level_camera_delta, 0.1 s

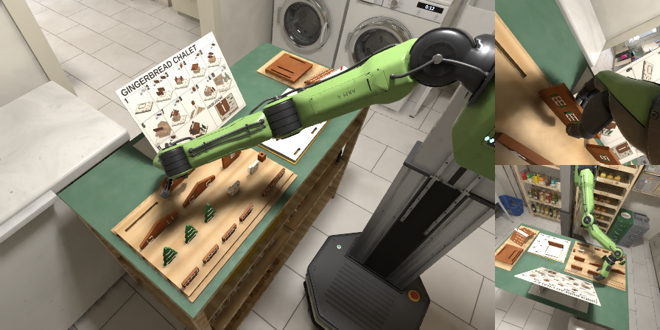R -223 771 588, 26 91 33, -83 3 55, 40, tips 15 20 124, 21 74 126, 4 74 125, -13 75 122. Base. Camera 836, -1 78 62, 100 1 0

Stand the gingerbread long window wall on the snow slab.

R500501500500500500493t500505500i500495500m500496500r500496500
